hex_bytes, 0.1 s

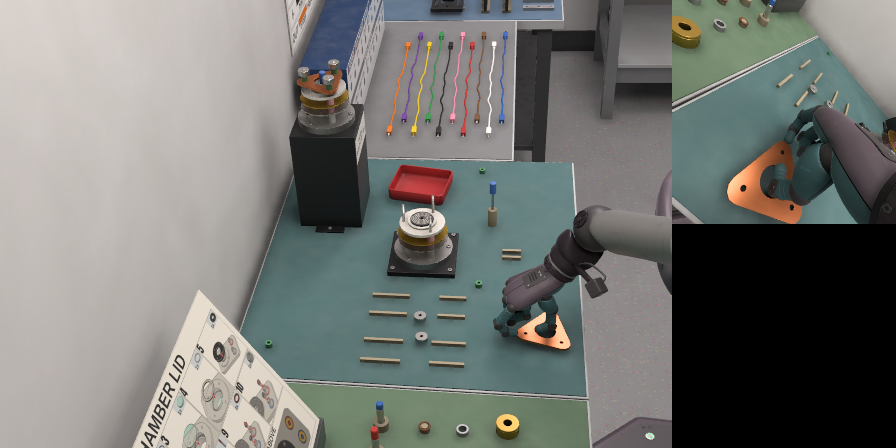R 234 1170 1207, -1 100 0, -100 -1 -8, 17, tips 17 24 107, 18 68 108, 6 45 63, -10 43 56, -22 42 51. Base. Camera 1180, -5 60 80, 100 8 0

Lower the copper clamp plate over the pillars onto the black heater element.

7FF8077EC800800800F9A800800800800800800800800800800800800800800800800800800
